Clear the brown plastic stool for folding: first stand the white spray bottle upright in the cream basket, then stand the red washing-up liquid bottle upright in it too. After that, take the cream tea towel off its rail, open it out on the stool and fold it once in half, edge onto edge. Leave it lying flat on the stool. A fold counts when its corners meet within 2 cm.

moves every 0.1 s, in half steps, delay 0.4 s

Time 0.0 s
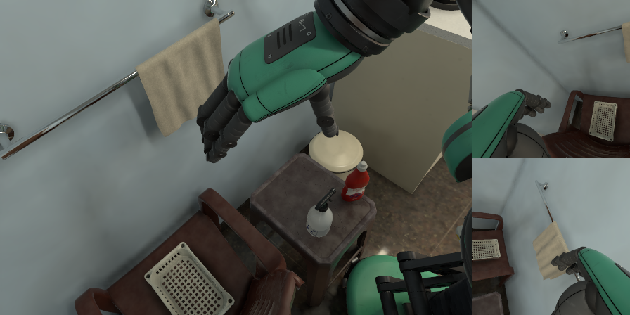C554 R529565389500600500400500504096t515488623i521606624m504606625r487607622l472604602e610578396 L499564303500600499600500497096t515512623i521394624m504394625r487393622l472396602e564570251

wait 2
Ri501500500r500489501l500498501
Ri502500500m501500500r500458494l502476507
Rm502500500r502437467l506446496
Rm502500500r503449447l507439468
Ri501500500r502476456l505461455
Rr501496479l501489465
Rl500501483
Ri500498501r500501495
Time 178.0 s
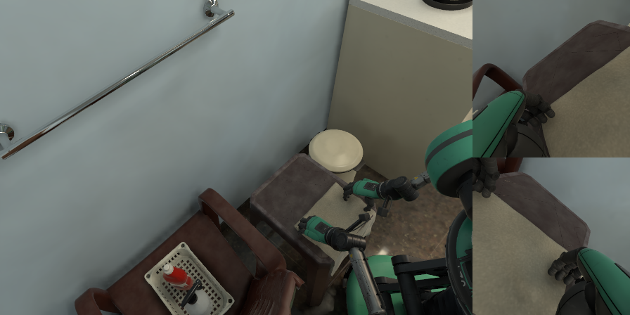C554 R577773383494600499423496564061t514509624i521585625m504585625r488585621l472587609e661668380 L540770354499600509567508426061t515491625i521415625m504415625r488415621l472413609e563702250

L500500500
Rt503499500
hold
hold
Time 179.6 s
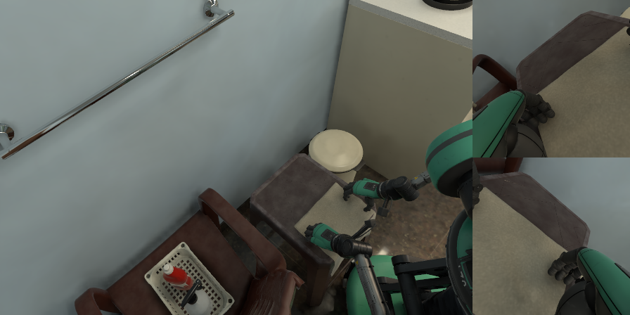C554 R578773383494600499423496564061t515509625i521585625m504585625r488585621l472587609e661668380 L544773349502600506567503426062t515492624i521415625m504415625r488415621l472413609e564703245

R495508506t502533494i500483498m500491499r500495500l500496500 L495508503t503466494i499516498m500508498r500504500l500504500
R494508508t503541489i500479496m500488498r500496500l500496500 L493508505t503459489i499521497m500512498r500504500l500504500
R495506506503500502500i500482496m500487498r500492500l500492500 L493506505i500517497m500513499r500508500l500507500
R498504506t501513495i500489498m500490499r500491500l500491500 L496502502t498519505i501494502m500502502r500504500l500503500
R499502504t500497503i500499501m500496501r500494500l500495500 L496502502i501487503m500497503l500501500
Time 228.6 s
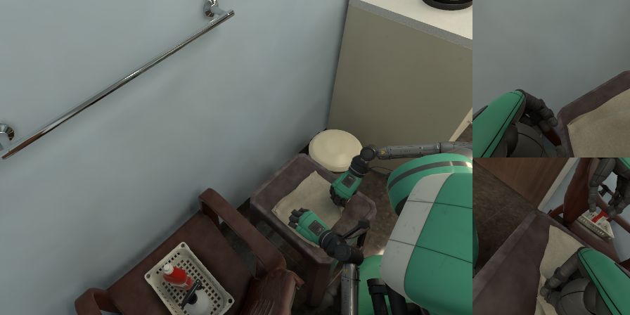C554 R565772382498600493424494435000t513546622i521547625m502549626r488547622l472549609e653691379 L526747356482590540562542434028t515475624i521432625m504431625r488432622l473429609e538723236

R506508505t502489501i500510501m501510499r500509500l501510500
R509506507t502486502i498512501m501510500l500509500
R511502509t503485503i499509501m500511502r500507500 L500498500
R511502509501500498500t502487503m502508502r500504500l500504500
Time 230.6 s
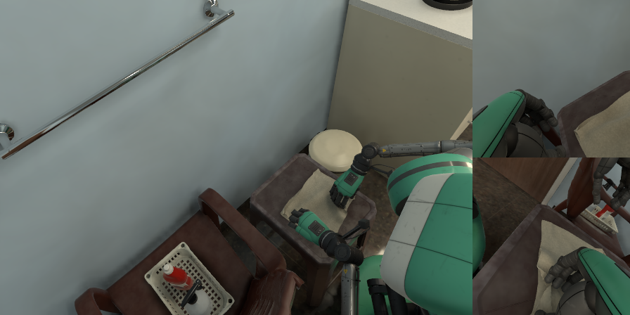C554 R569773386501600495424497435034t515519624i521567625m504568625r488567622l472569609e654690378 L526747356482590540562542434028t515475624i521432625m504431625r488432622l473429609e538723236

Rt499493502r500496500
Rt499494502i500501501r500496500l500496500
Rt499495502m500499501
Rt499495502i500501501
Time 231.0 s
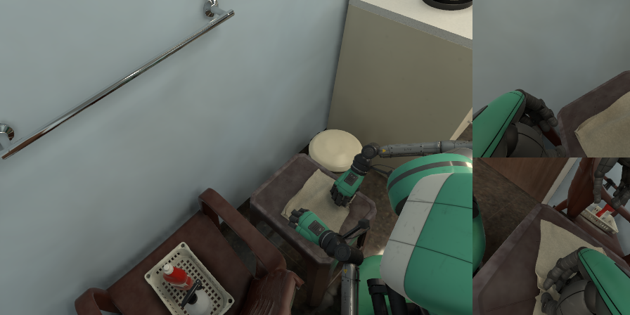C554 R569774386501600494424497435007t517539620i521558623m504563623r488562622l472564609e654690378 L526747356482590540562542434028t515475624i521432625m504431625r488432622l473429609e538723236

Rr500498500l501498500
Ri500500501m500499500r500498500
Rr500498500l500498500
hold
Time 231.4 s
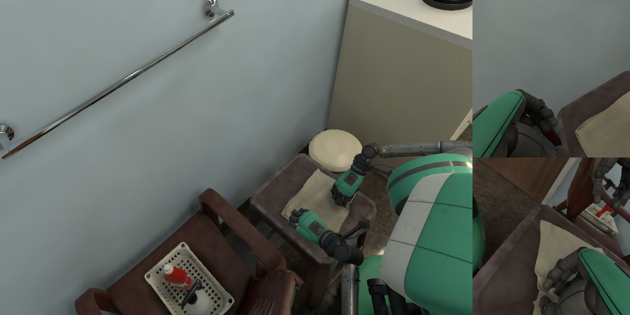C554 R569773386501600494424497435012t516533623i521559624m505561625r488557622l472559609e654690378 L526747356482590540562542434028t515475624i521432625m504431625r488432622l473429609e538723236

Rm500499500r500499500l500499500
hold
R502502501r500499500
R502496501
R502492501t500495501i500502500m499501500r500502500l500502500
R500488500t500492501i500509501m499508501r500510501l499509501
R500488500t500488501i500516501m500515501r500521500l499516501
R500488500t500488500i500517500m500515500r500517500l500517500e504508488
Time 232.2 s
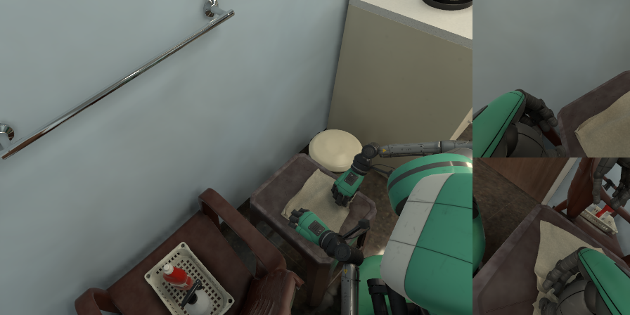C554 R569773386501600494424497435013t515531624i521559625m505560625r488554622l472556609e654690378 L526747356482590540562542434028t515475624i521432625m504431625r488432622l473429609e538723236

R500486500m500511500e504512485
R500484500r500507500l501510499e503510487
R500484500t500498500m500502500e503506490
R501482498e503500492
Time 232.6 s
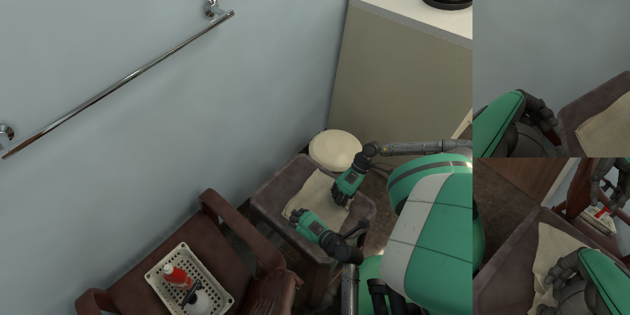C554 R569771386501600494424497435034t515522625i521570626m504571626r488568622l472568610e655689378 L526747356482590540562542434028t515475624i521432625m504431625r488432622l473429609e538723236

R500480500e504496495
R503482500
R500488500
hold
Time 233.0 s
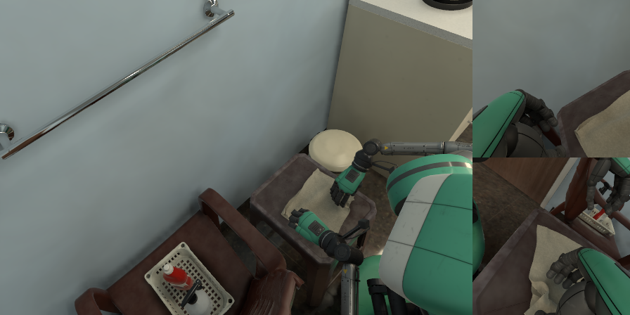C554 R569768386501600494424497435048t515515624i521578625m504578626r488578622l473580609e656691375 L526747356482590540562542434028t515475624i521432625m504431625r488432622l473429609e538724236

hold
hold
L506506502497500498500t500506500i500494500m500494500r500493500l500494500
L511514506491498493500t500511500i500489500m500489500r500489500l500489500
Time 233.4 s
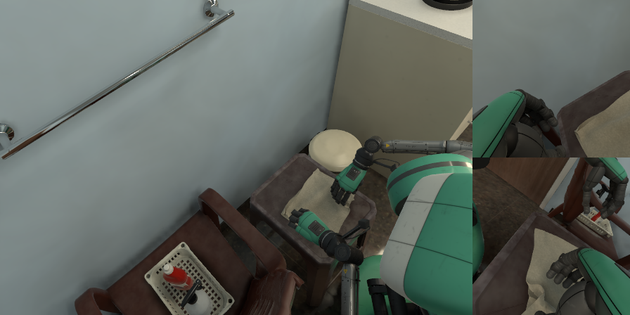C554 R569765386501600494424497435048t515515624i521578625m504578626r488578622l473581609e656690374 L526747356482590540562542434028t515475624i521432625m504431625r488432622l473429609e538723236

L518528509482496488500
L523538513475494483500
L530544516472494480500e502496555
L533546516471494479500r500499500
L532548515472494480500
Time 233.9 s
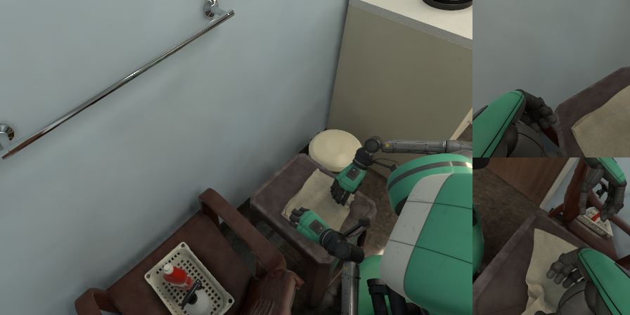C554 R569765386501600494424497435048t515515624i521578625m504578626r488578622l473581609e656690374 L529750357485593534565535432046t515484624i521423625m504422625r488422622l472420609e538724239

L528546512477496484500
L524542512485498490500
L519538508492498497500
L513530506
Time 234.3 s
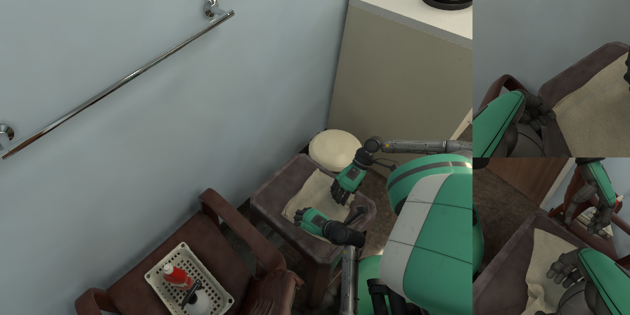C554 R569765386501600494424497435048t515515624i521578625m504578626r488578622l473581609e656690374 L535759359496599516570514430050t515486624i521421625m504420625r488421622l473418609e539723248

L507520501500500500500
L504508501e510508500
hold
hold
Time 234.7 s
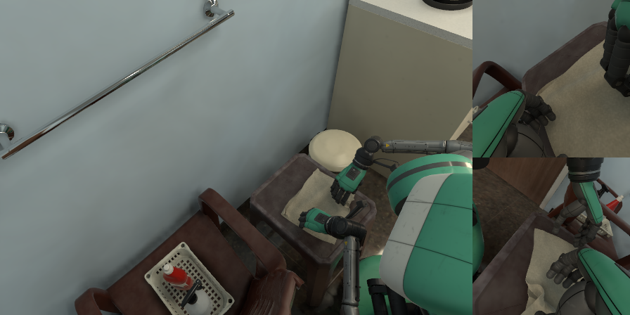C554 R569765386501600494424497435048t515515624i521578625m504578626r488578622l473581609e656690374 L540769360501600506572503431050t515486624i521421625m504420625r488420622l473418609e544725255

hold
R503500502498500503500 L491496505507502501500
R505500507494500508500 L480492515515506504500
R508500512487500513500 L469488523523510506500
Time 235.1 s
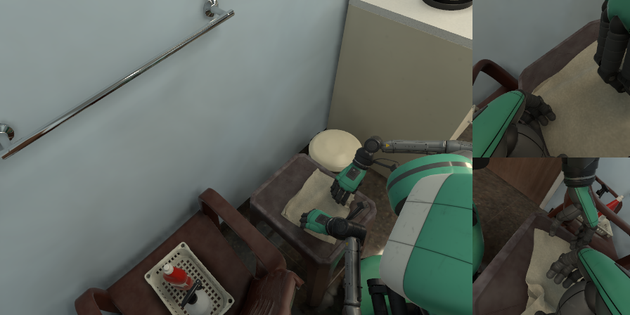C554 R569765386501600494424497435048t515515624i521578625m504578626r488578622l473581609e656690374 L540770361502600506572503431050t515486624i521421625m504420625r488420622l473418609e545726255

R512502514483500518500 L461486530531512506500
R513502516482500519500 L455486534535512507500
R512502514482500519500 L455488534535512507500
R509506515483500518500 L458494533529510505500
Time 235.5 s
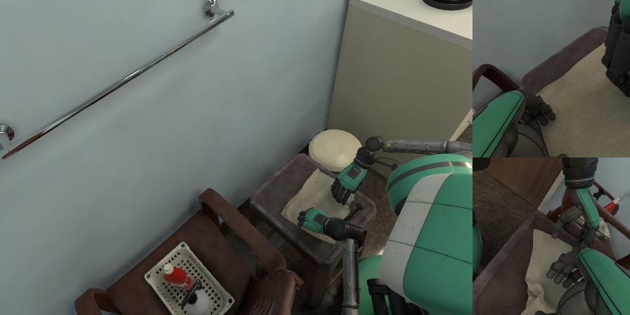C554 R570765387497600491424492435048t515515624i521578625m504578626r488578622l473581609e656691373 L538769363500599513570509429050t515486624i521421625m504420625r488420622l473418609e545726254

R510514513485500516500 L464504530522508505500
R507520511486500514500 L472514526
R505522507490500513500 L478522521506502499500
R503520505494500508500 L487522513
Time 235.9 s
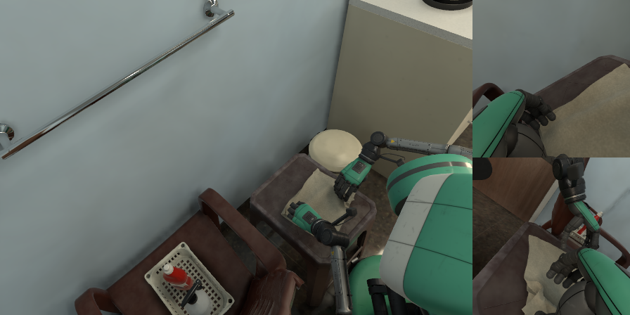C554 R572765390482596478427472437048t515515624i521578625m504578626r488578622l473581609e656697369 L528766372498593537562530428050t515486624i521421625m504420625r488420622l473418609e543726251

R502518501 L493518505
R500512500 L499510502
R500506500500500500500 L498506499
R500506500 L496506499e496496502
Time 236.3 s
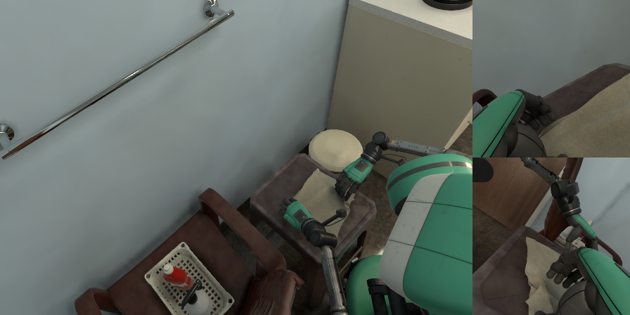C554 R573770391473592471431460440048t515515624i521578625m504578626r488578622l473581609e654702369 L523770377499591542560534428050t515486624i521421625m504420625r488420622l473418609e544725254

L492504501
Rt500497501 L489504504
Rt500496501 L489504504t498501500
L490504503
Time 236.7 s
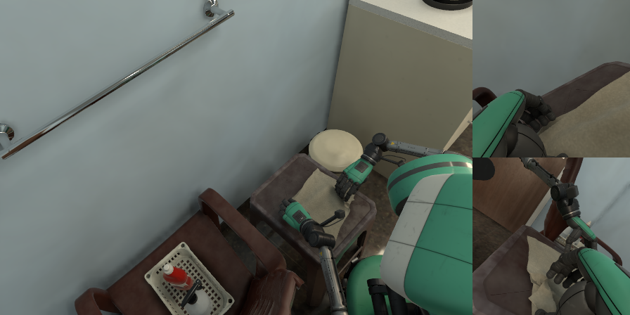C554 R573771391473591470431460440046t515517624i521578625m504578626r488578622l473581609e653703369 L523771377499591542561534428049t516485624i521421625m504420625r488420622l473418609e544725254

Rt500495500 L493504502
Rt500494500 L494504501t497502501
hold
Rt499493501
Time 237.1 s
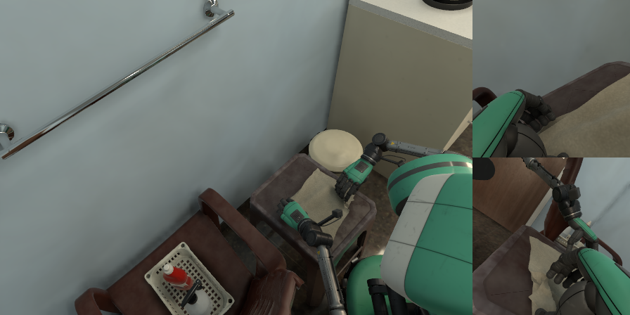C554 R573771391473592470431460440045t515518624i521578625m504578626r488578622l473581609e653703369 L521771378499591542561534428049t516485624i521421625m504420625r488420622l473418609e543724255

Lt497502500
hold
Rt499493500 L496506499t496503500
Rt499492500 L493506499
L490504500
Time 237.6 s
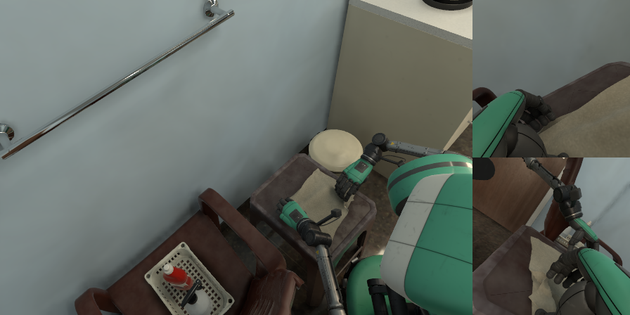C554 R573770391473592470431460440046t515517624i521578625m504578626r488578622l473581609e653703369 L520771378499591542561534428049t516485625i521421625m504420625r488420622l473418609e543724256

Rt499491500 L488506498t496503499
L488506498
L488506498
L487504500
Rt499491501 L490504500
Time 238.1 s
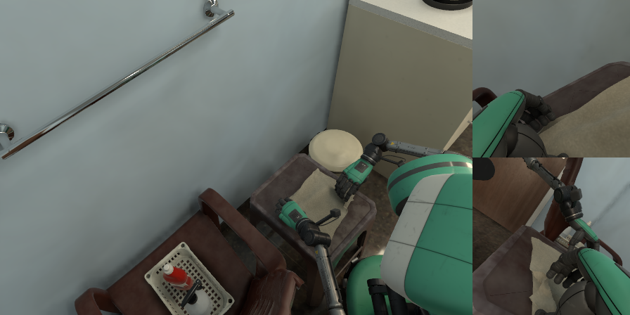C554 R573770391473592470431460440046t515517624i521578625m504578626r488578622l473581609e653703369 L519771378499591542561534428050t515485625i521421625m504420625r488420622l473418609e543723256

hold
Rt499490501
hold
hold
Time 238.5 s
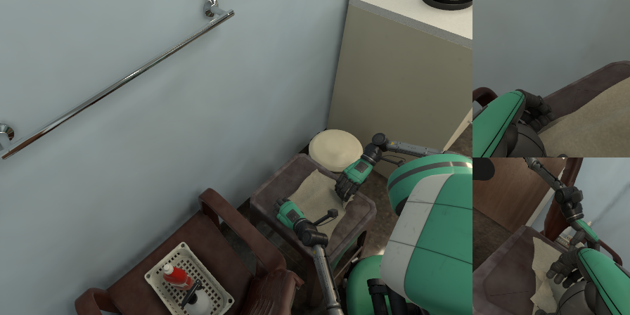C554 R573770391473591470431460440047t515517624i521578625m504578626r488578622l473581609e653703369 L517771378499591542561534428051t515486624i521421625m504420625r488420622l473418609e542722256

L494506501t497501501
Rt499489500 L492506501
L489506501
L488506503
L486506504t497501500
L486506504
